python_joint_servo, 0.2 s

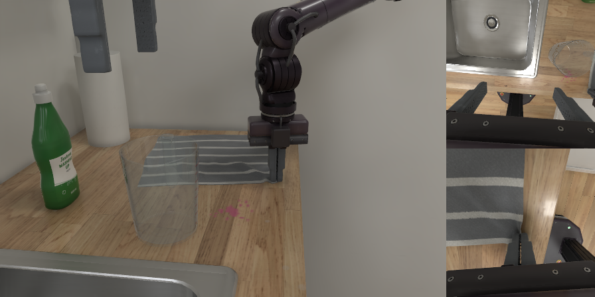R joints 88 79 -108 112 -71 -8 20, 377 -375 15, 0 0 -100, -98 -20 0, 2. L joints 135 0 -121 75 -75 51 159, 512 -7 315, 0 0 -100, 0 -100 0, 110. Torso joints 810. Camera 361 350 360, 16 -92 -37, -99 -16 -3
right.servo_j([1.538, 1.384, -1.888, 1.959, -1.246, -0.143, 0.350])
right.gripper.move(0.002)
left.servo_j([2.353, 0.000, -2.104, 1.309, -1.305, 0.883, 2.782])
left.gripper.move(0.110)
torso.move(0.810)

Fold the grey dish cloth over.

right.servo_j([1.579, 1.436, -1.844, 2.053, -1.300, -0.189, 0.393])
right.gripper.move(0.000)
left.servo_j([2.355, 0.004, -2.102, 1.313, -1.305, 0.882, 2.783])
